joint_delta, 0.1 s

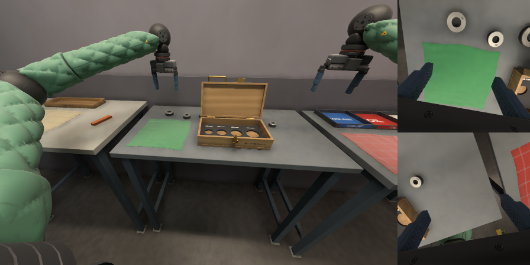R joints 97 48 -70 89 -85 115 -137, 818 -343 221, 0 0 -100, 0 -100 0, 110. L joints 109 57 -88 99 -77 106 -132, 756 369 191, 0 0 -100, 7 -100 0, 93. Torso joints 456. Head 16 34. Camera 147 25 383, 79 23 -57, 28 -96 0

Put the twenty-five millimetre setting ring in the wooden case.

L483504488489483474499494 E499500
